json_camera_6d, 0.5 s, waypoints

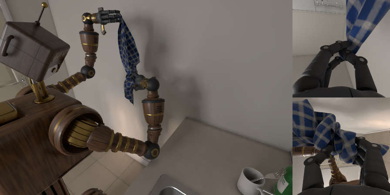R -79 -114 942, -48 -21 85, 28 88 37, 43, tips 0 -31 145, 23 29 147, 0 30 147, -23 26 147. L -167 -474 818, 90 15 -40, 42 -42 80, 0, tips 0 3 143, 23 13 140, 0 -11 149, -23 11 141. Camera 1569, -2 -89 -45
{"right": {"position": [-0.079, -0.114, 0.942], "rotation": [0.832, -0.420, 0.362, 0.284, 0.884, 0.372], "gripper": 0.043, "thumb": [0.000, -0.031, 0.145], "index": [0.023, 0.029, 0.147], "middle": [0.000, 0.030, 0.147], "ring": [-0.023, 0.026, 0.147]}, "left": {"position": [-0.167, -0.474, 0.818], "rotation": [0.051, 0.893, 0.447, 0.424, -0.425, 0.800], "gripper": 0.000, "thumb": [0.000, 0.003, 0.143], "index": [0.023, 0.013, 0.140], "middle": [0.000, -0.011, 0.149], "ring": [-0.023, 0.011, 0.141]}}

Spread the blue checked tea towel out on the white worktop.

{"right": {"position": [-0.078, -0.114, 0.943], "rotation": [0.828, -0.423, 0.368, 0.280, 0.881, 0.383], "gripper": 0.064, "thumb": [0.000, -0.042, 0.145], "index": [0.023, 0.040, 0.146], "middle": [0.000, 0.040, 0.146], "ring": [-0.023, 0.040, 0.147]}, "left": {"position": [-0.167, -0.475, 0.820], "rotation": [0.052, 0.893, 0.448, 0.424, -0.425, 0.799], "gripper": 0.000, "thumb": [0.000, -0.018, 0.129], "index": [0.023, 0.013, 0.140], "middle": [0.000, 0.011, 0.139], "ring": [-0.023, 0.013, 0.140]}}
